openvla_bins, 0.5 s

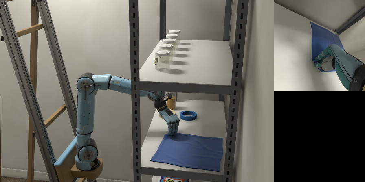R 200 229 1829, 5 94 32, 72 19 -67, 2, tips 14 35 126, 21 53 126, 4 52 126, -12 49 122, -28 53 109. Camera 1815, -2 -94 -34

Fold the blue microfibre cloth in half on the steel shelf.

135 111 119 123 120 121 0 129 139 125 128 124 127 128 126 127 128 128 128 128 127 128
